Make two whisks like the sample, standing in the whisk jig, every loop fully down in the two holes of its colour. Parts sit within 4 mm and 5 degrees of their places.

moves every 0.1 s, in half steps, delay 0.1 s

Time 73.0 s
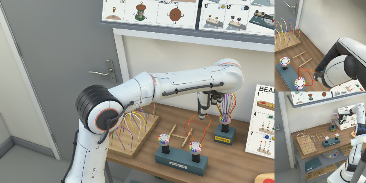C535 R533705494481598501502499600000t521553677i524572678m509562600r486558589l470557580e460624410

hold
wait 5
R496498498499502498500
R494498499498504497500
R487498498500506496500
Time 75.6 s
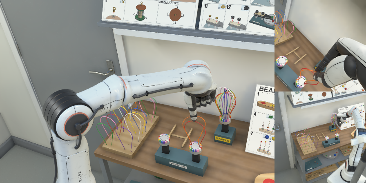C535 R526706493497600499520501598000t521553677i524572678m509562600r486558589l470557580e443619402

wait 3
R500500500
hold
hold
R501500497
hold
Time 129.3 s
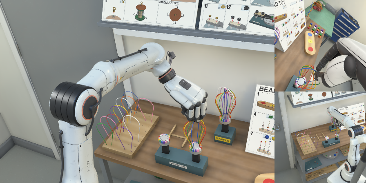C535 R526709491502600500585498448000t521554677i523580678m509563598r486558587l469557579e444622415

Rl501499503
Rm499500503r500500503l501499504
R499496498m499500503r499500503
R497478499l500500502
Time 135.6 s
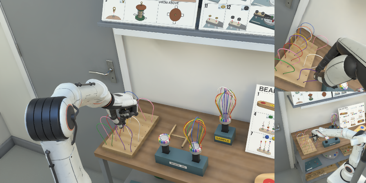C535 R451731521500600500554500584000t521554677i523575679m509562600r486558589l470557581e434619398

R521448489
R535436481
R548422475
R555410471
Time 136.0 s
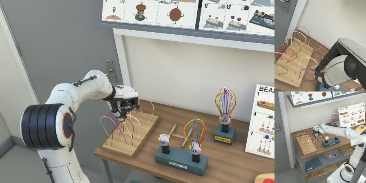C535 R456719519500600500554500584000t521554677i523575679m509562600r486558589l470557581e433619391

R560402467
R562402466
R565406469499506498500
R573414469499518498500
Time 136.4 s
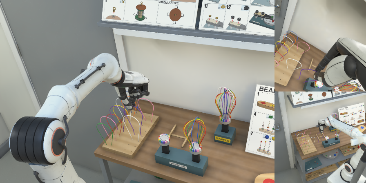C535 R467701513500600501554500584000t521554677i523575679m509562600r486558589l470557581e430620381

R581424468497532499500
R589430468498544501500
R593434468497550499500
R595434467497552499500
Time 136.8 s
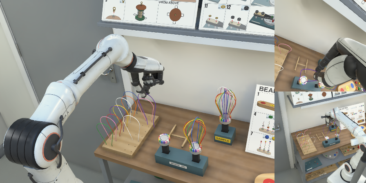C535 R485681505499600501571500570000t521554677i523575679m509562600r486558589l470557581e428620381

R596434469499552498500
R594436470498552497500
R585444470496548498500
R568462477496540498500
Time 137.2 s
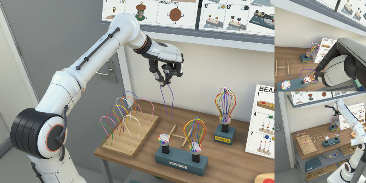C535 R506667499499600502592500538000t521554677i523575679m509562600r486558589l470557581e430619389

R558480480496530498500
R557494481496520498500
R552504484499512498500
R539508487499510498500
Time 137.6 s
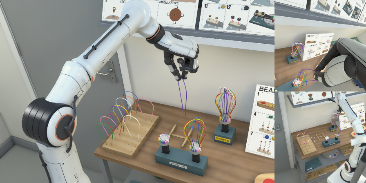C535 R520661494499600501599501516000t521554677i523575679m509562600r486558589l470557581e434619397

R524508490
R515506493499504498500
R508502495
hold
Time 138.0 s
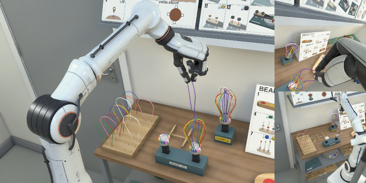C535 R526663492499600501599501511000t521554677i523575679m509562600r486558589l470557581e436619399

hold
hold
R500498500
hold
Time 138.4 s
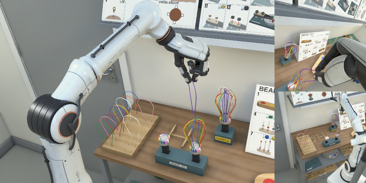C535 R526663492500600500599500510000t521554677i523575679m509562600r486558589l470557581e436619399

hold
hold
R502504499t501505499m500500499r500500499l500500499
R503508498503500501500m500500498r500500498l500500498
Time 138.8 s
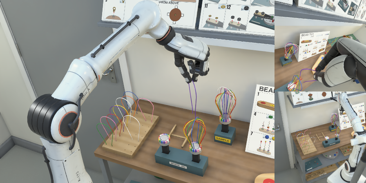C535 R526663492500600500599500510000t521554677i523575679m509562600r486558589l470557581e436619399

R505510497m500500497
R505508497503500501500r499501498
R506508499501498502500
R506510499501498502500
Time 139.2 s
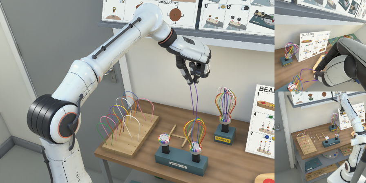C535 R528665492499600502599501511000t522555677i523575679m509562598r486558587l470557579e436619399

R502518499
R499524498
R499528498
R499532498
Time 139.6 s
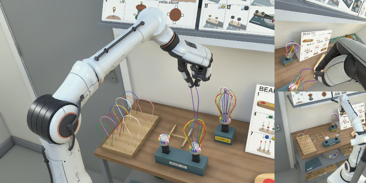C535 R528669492498600502599502512000t522555677i523575679m509562597r486558587l470557579e436619398

R499542498500506500500
R496550498502514499500
R494564499500522500500
R492572498500526500500
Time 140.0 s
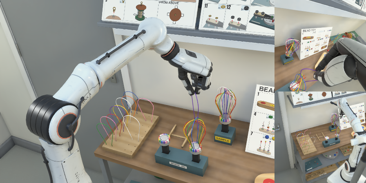C535 R528678491498600503600501507000t522555677i523575679m509562597r486558587l470557579e435619398

R492574498500528500500
R493564497500524500500
R494554499500516500500
R497542499500508500500
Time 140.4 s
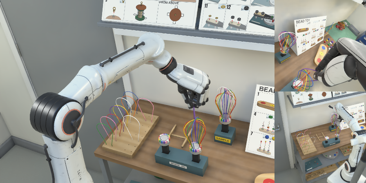C535 R526694491499600503599501487000t522555677i523575679m509562597r486558587l470557579e437619401

R499530498
R501518497
R499508498
hold
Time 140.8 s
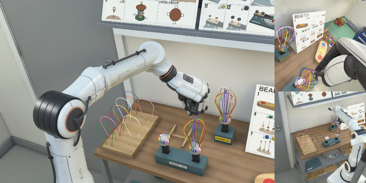C535 R526701491499600503599501483000t522555677i523575679m509562597r486558587l470557579e438619403

hold
hold
hold
hold
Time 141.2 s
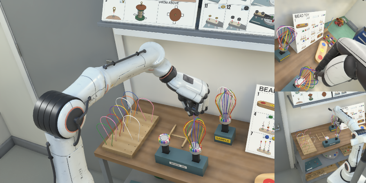C535 R526701491499600503599501483000t522555677i523575679m509562597r486558587l470557579e438619403

hold
hold
hold
R502500499
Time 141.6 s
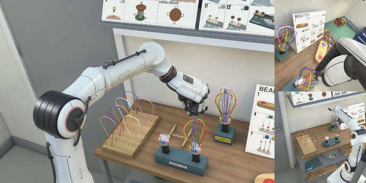C535 R526701491499600503599501483000t522555677i523575679m509562597r486558587l470557579e438619403

R500502500
hold
R499502498
R501502497
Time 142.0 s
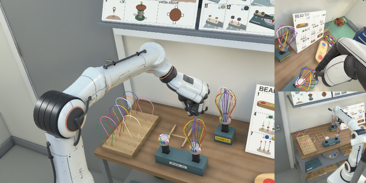C535 R526702491499600503599501483000t522555677i523575679m509562597r486558587l470557579e438619403

R499502498
R499504498
R499504498
R500506500
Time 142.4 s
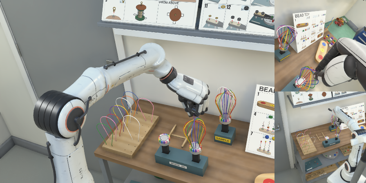C535 R526703491499600503599501483000t522555677i523575679m509562597r486558587l470557579e438619403

R500506500
R499506498
R501506497
R502506499
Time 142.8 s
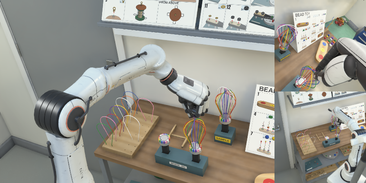C535 R526704491499600503599501484000t522555677i523575679m509562597r486558587l470557579e439619403

R502508499t500503499l500500499
R503508498t500501500i500499500l500500499
R503506498t500499500i500501500l500500501
R502504499t500499500l500500501
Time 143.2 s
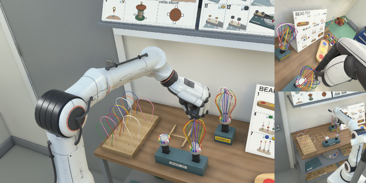C535 R527706491499600503599502483000t521555677i523575679m509562597r486559586l469557578e439619404

Rt500499500i499503501
Rt500499499i499507501l501500500
Rt500495499i498511501m500500501r500500501l501500501
Rt500493499i499508498m500500505r500500503l501500502
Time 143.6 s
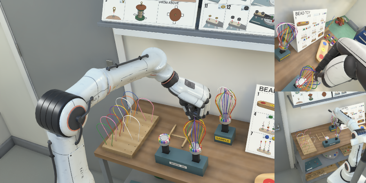C535 R527707491499600503599502483000t521552677i523575679m509562597r485559587l469557579e439619404

Rt500495500i499510499m500500506r500498504
Rt501500500m500499504r500498504l500500502
Rt500503500i499503500m500500503r500500503l500500502
R497484499r500500503
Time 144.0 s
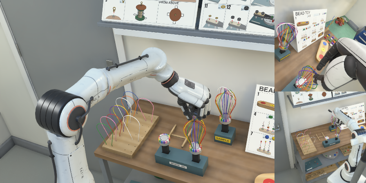C535 R527707491499600503599501484005t521546676i523583678m509562603r486557590l469557581e439619404

R497464502t500501500l501500502
R481460526500488500500l501499501
R460474558498474501500m500500501l501499501
R446490580497466499500l501499501
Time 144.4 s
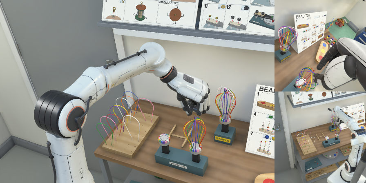C535 R525701494499600504599502487003t521549676i522584678m509562605r486557594l469556584e438619403

R440504589499462498500
R438522590500458500500
R437534591503454501500
R437542591503454501500
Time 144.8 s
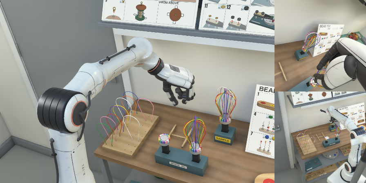C535 R515701510499600501599501511003t521549676i522584678m509562606r486557594l470555584e439620408

R436544594502454499500
R435546597502454499500
R434546595503454501500
R433548596504454502500
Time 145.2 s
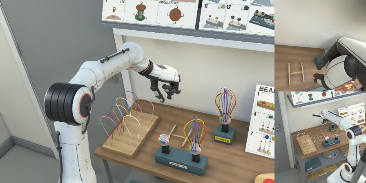C535 R499711533500600499588501548003t521549676i522584678m509562606r486557594l470555584e441622417

R436546594506456501500
R442542588504458500500
R445538579504460500500
R456532562504468502500
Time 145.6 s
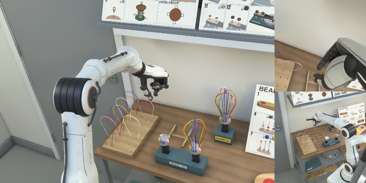C535 R487721551500600498570501571003t521549676i522584678m509562606r486557594l470555584e442626430

R467524546504482502500
R476520534506492501500
R480520529
R487516517
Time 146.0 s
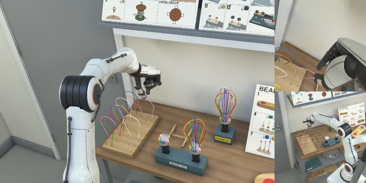C535 R477728565500600499554501584003t521549676i522584678m509562606r486557594l470555584e443630438

R495506508
hold
R501498497
hold
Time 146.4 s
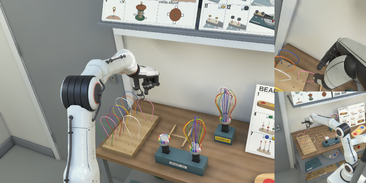C535 R476730568500600500554500584003t521549676i522584678m509562606r486557594l470555584e443631441

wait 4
R501496497
hold
hold
hold
